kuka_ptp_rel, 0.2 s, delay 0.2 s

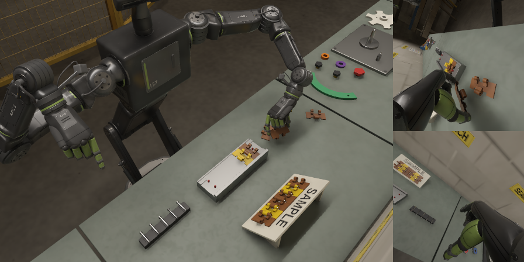R joints 34 83 26 121 96 -114 30, 296 -403 402, 0 0 -100, 100 0 0, 72, tips 15 -12 123, 15 106 124, 6 44 75, -10 40 66, -21 39 60. L joints 77 68 -95 95 125 -56 -104, 444 277 61, 30 -10 -95, 30 95 0, 53, tips 15 0 125, 15 -90 126, 7 -45 63, -10 -42 56, -22 -41 51. Torso joints 462. Base. Camera 872 -555 1066, -49 45 -75, 70 72 -3

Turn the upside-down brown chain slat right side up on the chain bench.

R: PTP_REL {A1 0.07, A2 0.06, A3 0.00, A4 -0.04, A5 0.07, A6 -0.02, A7 0.00}
R: GRIP(71.8)
L: PTP_REL {A1 3.16, A2 -2.90, A3 -3.39, A4 -4.59, A5 1.64, A6 -2.88, A7 7.03}
L: GRIP(37.7)
